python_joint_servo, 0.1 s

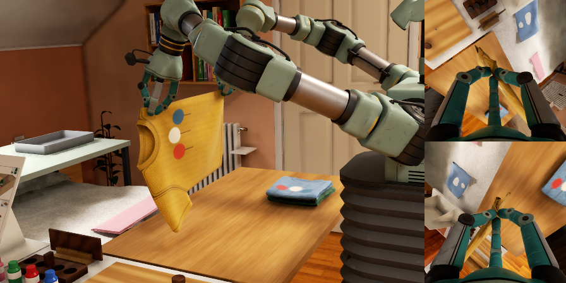R joints 121 19 -95 72 -119 108 18, 628 -102 386, 43 -1 -90, -90 0 -43, 6, tips 0 -7 145, 10 8 147, -10 8 147. L joints 122 37 -97 74 -118 107 3, 630 275 387, 43 0 -90, 90 0 43, 7, tips 0 7 145, 11 -9 147, -10 -9 147. Torso joints 316. Base. Camera -105 1273 558, 48 -85 -21, -87 -49 -5
right.servo_j([2.117, 0.325, -1.661, 1.254, -2.069, 1.879, 0.320])
right.gripper.move(0.006)
right.move_thumb(0.000, -0.007, 0.145)
right.move_index(0.010, 0.008, 0.147)
right.move_middle(-0.010, 0.008, 0.147)
left.servo_j([2.138, 0.654, -1.697, 1.298, -2.064, 1.872, 0.044])
left.gripper.move(0.007)
left.move_thumb(0.000, 0.007, 0.145)
left.move_index(0.011, -0.009, 0.147)
left.move_middle(-0.010, -0.009, 0.147)
torso.move(0.316)
base.move(0.000, 0.000, 0.000)

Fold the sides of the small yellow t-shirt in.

right.servo_j([2.075, 0.313, -1.672, 1.140, -2.088, 1.809, 0.253])
right.gripper.move(0.000)
right.move_thumb(0.000, -0.001, 0.142)
right.move_index(0.011, 0.006, 0.147)
right.move_middle(-0.011, 0.006, 0.147)
left.servo_j([2.079, 0.569, -1.682, 1.175, -2.079, 1.797, 0.044])
left.gripper.move(0.000)
left.move_thumb(0.000, 0.002, 0.143)
left.move_index(0.010, -0.006, 0.147)
left.move_middle(-0.010, -0.006, 0.147)
